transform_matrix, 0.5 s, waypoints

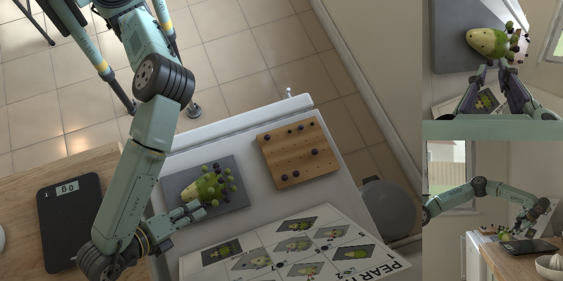R 746 -163 931, 2 77 -64, 2 64 77, 25. Base. Camera 861 -132 1699, -30 14 -94, 59 81 -6
matrix: -0.999 0.022 0.023 0.746 0.032 0.636 0.771 -0.163 0.003 0.771 -0.637 0.931; gripper: 0.025
base: 0.000 0.000 0.000

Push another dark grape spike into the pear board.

matrix: -0.876 -0.481 0.045 0.785 -0.351 0.697 0.625 -0.033 -0.332 0.532 -0.779 0.959
